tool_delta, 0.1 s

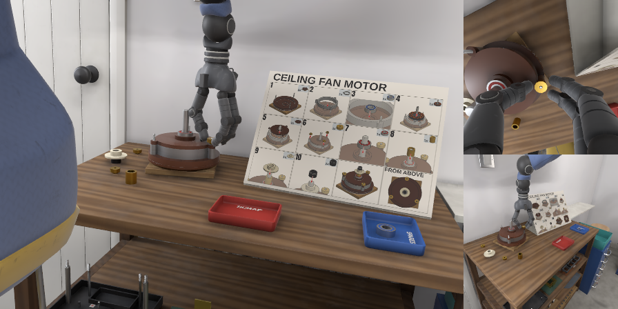R -33 247 1077, 0 100 0, 78 0 -62, 28, tips 0 -26 177, 15 24 178, -15 25 178. Base. Camera 350, 2 26 96, 100 -7 0

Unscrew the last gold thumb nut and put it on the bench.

R500500500500500551499t500500500i500501500m500501500 B500500500
